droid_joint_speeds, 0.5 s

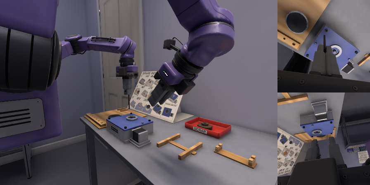R joints 170 7 -20 129 65 -77 63, 372 -215 175, 0 70 -71, -100 0 0, 24. L joints 123 27 69 104 -34 -95 -58, 443 50 166, -1 0 -100, 42 -91 0, 4. Torso joints 671. Base. Camera 86 -498 253, 61 78 -14, 79 -61 -2

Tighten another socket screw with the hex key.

[-0.01, 0.00, 0.00, 0.00, 0.00, 0.01, -0.01, 0.75, 0.00, -0.01, 0.00, -0.02, -0.01, 0.00, 0.07, 1.00, 0.002, 0.000, 0.000, 0.000]
